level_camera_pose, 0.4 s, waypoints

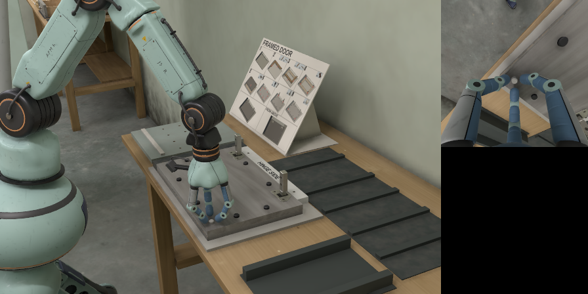R -58 657 1073, 0 100 0, 79 0 62, 21, tips 0 -17 146, 17 10 146, -16 9 147. Base. Camera 699, -2 41 91, 100 5 0
R485664518500600500579500562021t500500500i500500500m500500500 B500500500

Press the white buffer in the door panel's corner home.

R485663518500600500579500562022t500499500i500501500
